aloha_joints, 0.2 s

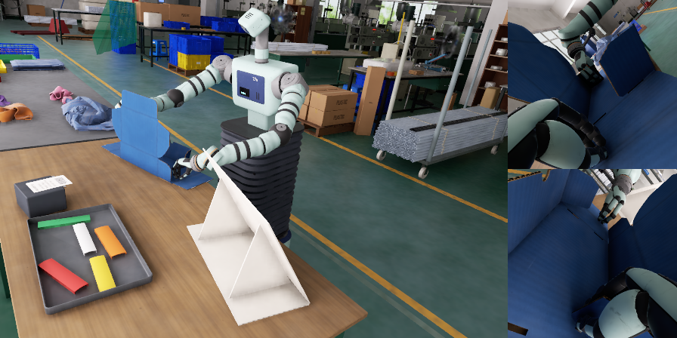R joints 61 22 -16 45 94 -92 -41, 630 -151 818, 3 0 -100, 24 97 1, 0, tips 13 32 103, 17 41 104, 4 41 104. L joints 57 40 -49 57 -74 61 85, 604 142 815, 10 -36 -93, -27 89 -37, 0, tips 13 -35 103, 18 -47 105, 4 -47 105. Torso joints 230. Base. Camera 1389 1231 1462, -68 -61 -40, -70 71 10
[0.996, 0.702, -0.857, 0.987, -1.289, 1.058, 1.489, 0.00, 0.013, -0.035, 0.103, 0.018, -0.047, 0.105, 0.004, -0.047, 0.105, 1.064, 0.388, -0.280, 0.788, 1.634, -1.598, -0.717, 0.00, 0.013, 0.032, 0.103, 0.017, 0.041, 0.104, 0.004, 0.041, 0.104, 0.230, 0.000, 0.000, 0.000]

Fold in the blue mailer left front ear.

[0.985, 0.705, -0.855, 1.004, -1.291, 1.041, 1.497, 0.05, 0.012, -0.031, 0.105, 0.018, -0.047, 0.105, 0.003, -0.047, 0.105, 1.062, 0.383, -0.281, 0.774, 1.629, -1.590, -0.730, 0.00, 0.018, 0.067, 0.081, 0.015, 0.020, 0.091, 0.004, 0.029, 0.097, 0.229, 0.000, 0.000, 0.000]
